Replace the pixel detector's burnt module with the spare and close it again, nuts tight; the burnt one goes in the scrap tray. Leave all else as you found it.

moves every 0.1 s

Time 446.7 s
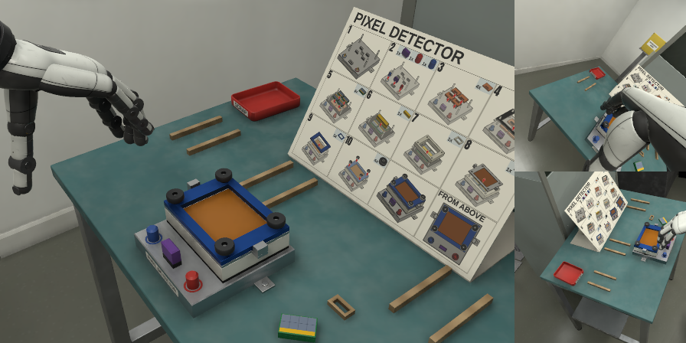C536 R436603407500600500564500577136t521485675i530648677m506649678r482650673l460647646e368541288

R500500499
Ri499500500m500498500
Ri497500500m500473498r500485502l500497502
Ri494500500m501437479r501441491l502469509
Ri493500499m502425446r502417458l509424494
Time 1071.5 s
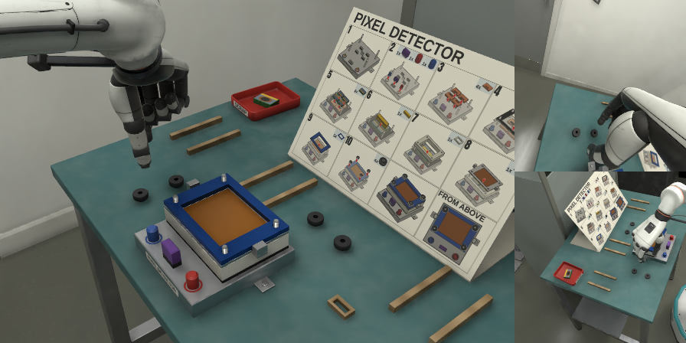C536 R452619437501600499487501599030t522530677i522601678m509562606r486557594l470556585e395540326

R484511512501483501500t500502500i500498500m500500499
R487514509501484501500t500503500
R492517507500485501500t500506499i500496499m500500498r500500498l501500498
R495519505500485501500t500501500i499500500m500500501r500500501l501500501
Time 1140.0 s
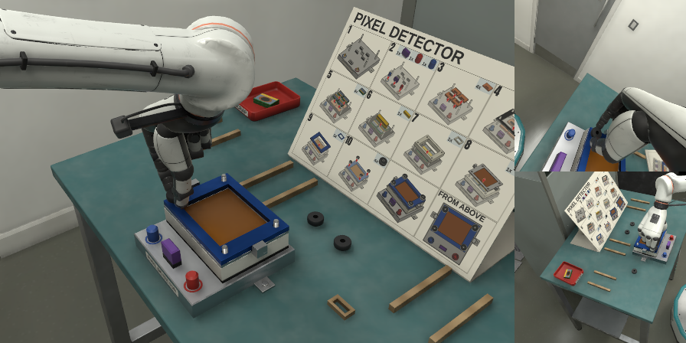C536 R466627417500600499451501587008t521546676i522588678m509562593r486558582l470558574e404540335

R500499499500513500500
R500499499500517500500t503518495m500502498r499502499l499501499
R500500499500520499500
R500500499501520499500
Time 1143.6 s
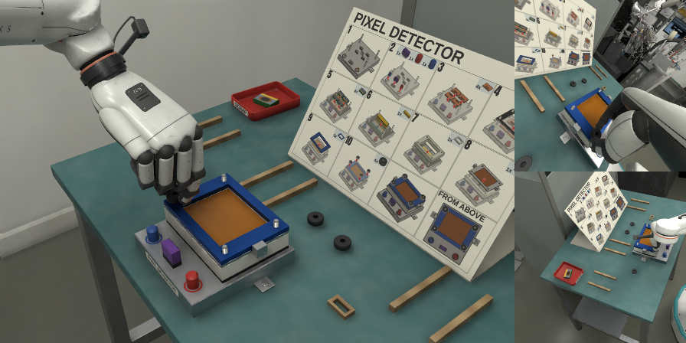C536 R467627417501600501582500443009t521545676i522586678m510564589r486561579l469559572e402540337

R501500500499520501500
R502501500499520501500
R502501500500521501500
R501500499500521501500
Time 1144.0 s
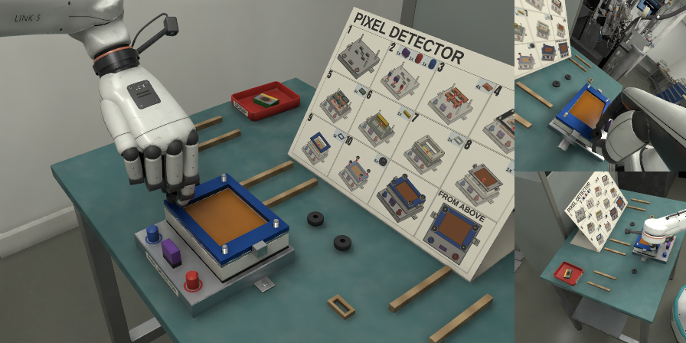C536 R467627417501600501558500418009t520545676i522586678m510564589r486561579l469559572e406541347

R501500499500520501500
R501500500500520501500
R501500500500516501500
R501500499500512501500t507520494i503483494
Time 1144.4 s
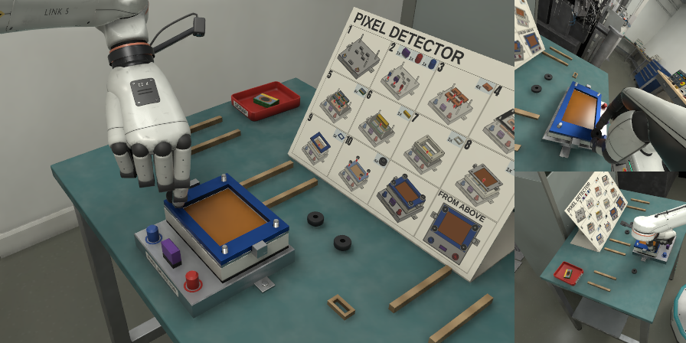C536 R467627417501600501533500406009t520545676i522586678m510564589r486561579l469559572e409543353

R501500499500507501500
hold
hold
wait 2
R500499499500500500500
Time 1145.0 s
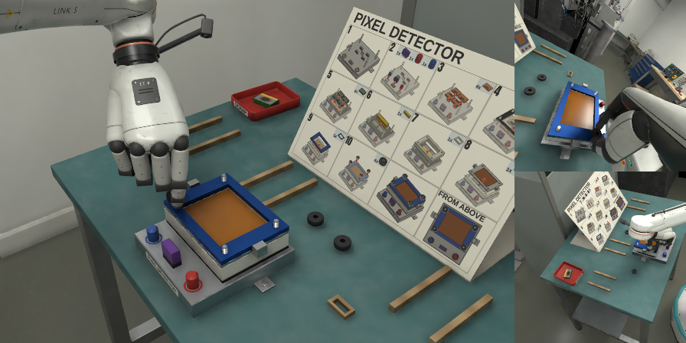C536 R467627417501600500527500404009t521545676i522587678m510564589r486561579l469559572e410543355

hold
R501500499
hold
Rt504513497i501489497
Rt501503499i500497499
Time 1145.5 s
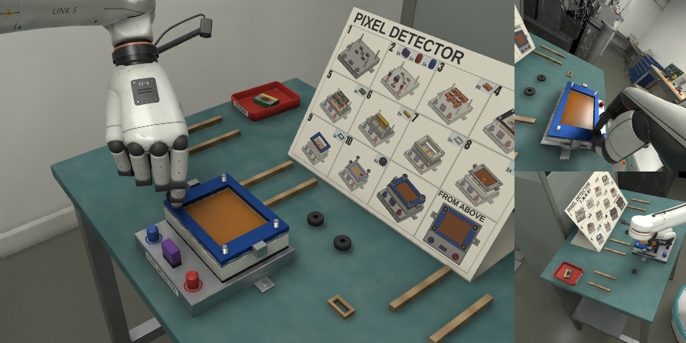C536 R467627417501600500527500404009t521545676i522587678m510564589r486561579l469559572e410543355

Rt500499500i500501500
Rt500499500i500501500
Rt501499500i500502500
Rt501498500i500502500
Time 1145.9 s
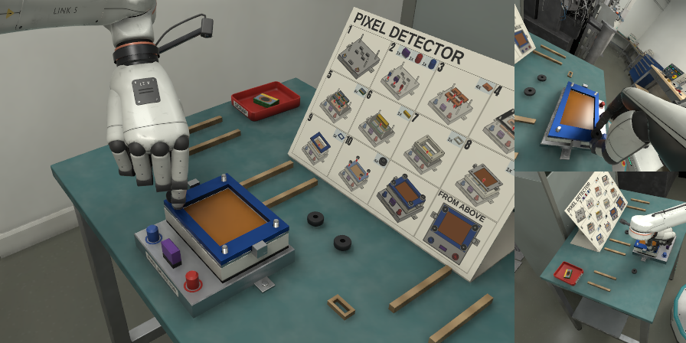C536 R467627417501600500527500404013t521542676i522589678m510564589r486561579l469559572e410543355

Rt501494500i500507500m500500503r500499502l500499502
Rt500494500m500498509r501495505l502496504
Rt500496500m500499506r500497508l501499506
Rm499497507r500499505l501499504
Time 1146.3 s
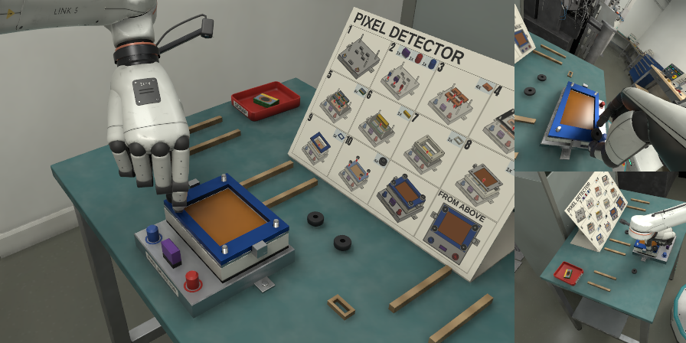C536 R467627417501600500527500404021t521536676i522596678m510563596r486557585l469556576e410543355

R500499499500497500500m499498506r500500503l500501505
R500499499500487501500i499500500r500500503l500500504
R500499499500476501500m500500503l500500504
R500499499500463500500m500501503r500500503
